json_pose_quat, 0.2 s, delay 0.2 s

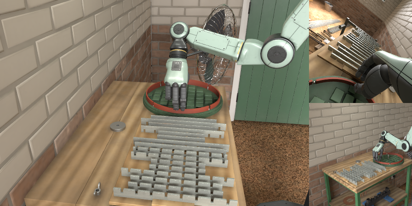R 534 -165 52, -3 -1 -100, 36 93 -2, 17, tips 19 38 148, 31 74 150, 8 74 150, -13 48 79. Base. Camera 776 733 514, -14 -88 -44, -99 16 -1
{"arm": {"position": [0.534, -0.165, 0.052], "rotation": [0.012, -0.185, -0.983, 0.007], "gripper": 0.017, "thumb": [0.019, 0.038, 0.148], "index": [0.031, 0.074, 0.150], "middle": [0.008, 0.074, 0.150], "ring": [-0.013, 0.048, 0.079]}, "base": [0.000, 0.000, 0.000]}

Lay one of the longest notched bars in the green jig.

{"arm": {"position": [0.534, -0.162, 0.074], "rotation": [0.004, -0.178, -0.984, 0.003], "thumb": [0.019, 0.039, 0.148], "index": [0.030, 0.074, 0.150], "ring": [-0.013, 0.049, 0.079]}}
